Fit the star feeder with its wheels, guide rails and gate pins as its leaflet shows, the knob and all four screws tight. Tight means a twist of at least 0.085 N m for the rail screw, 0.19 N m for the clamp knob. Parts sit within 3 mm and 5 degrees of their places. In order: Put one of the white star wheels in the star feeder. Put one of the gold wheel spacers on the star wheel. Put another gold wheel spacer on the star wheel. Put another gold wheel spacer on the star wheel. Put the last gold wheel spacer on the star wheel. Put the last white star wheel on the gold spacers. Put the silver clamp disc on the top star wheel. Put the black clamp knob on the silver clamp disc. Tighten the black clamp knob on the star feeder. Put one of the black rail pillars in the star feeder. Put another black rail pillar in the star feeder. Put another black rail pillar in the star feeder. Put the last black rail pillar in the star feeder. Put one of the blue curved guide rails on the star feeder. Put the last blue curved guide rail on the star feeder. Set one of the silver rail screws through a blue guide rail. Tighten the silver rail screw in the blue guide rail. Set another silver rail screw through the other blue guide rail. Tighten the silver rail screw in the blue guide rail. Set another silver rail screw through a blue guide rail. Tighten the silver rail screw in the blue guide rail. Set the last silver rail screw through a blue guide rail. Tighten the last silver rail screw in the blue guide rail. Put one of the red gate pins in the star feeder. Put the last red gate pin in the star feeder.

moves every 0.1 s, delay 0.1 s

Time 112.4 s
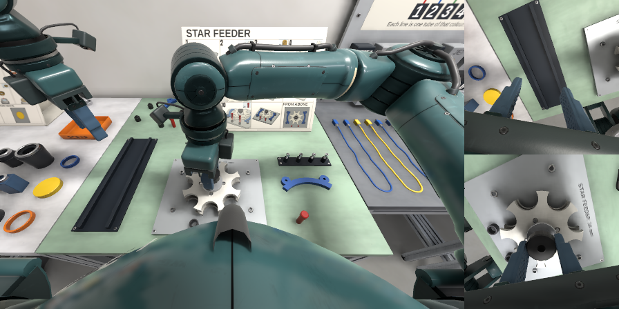C549 R490579302500600500525500597038e563529313 L427557317500600500583500444057e373527270 E500549

R499501500499549500500e500492499
R499501500498549500500
R499501500498549500500
R499501500499550501500
R499501500499550501500
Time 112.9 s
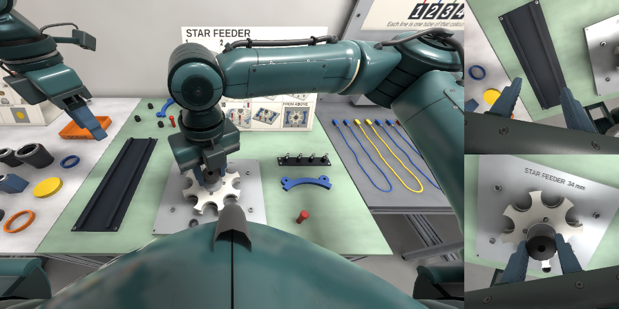C549 R490578302501600501593499537038e563526313 L427557317500600500583500444057e373527270 E500549

R499501501499549501500e502494499
R499501501499549501500
R499501501499549501500
R499501501499549501500e502492498
R499501501499546501510
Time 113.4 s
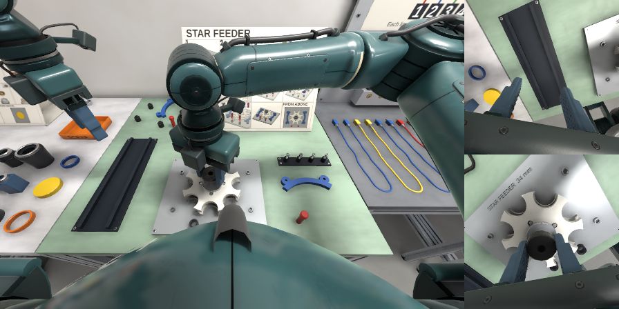C549 R489579302501600500584499446038e562522312 L427557317500600500583500444057e373527270 E500549

R499501501499529501500
R500501501500510501500
hold
R500500500500496500500
R500500500500476500500
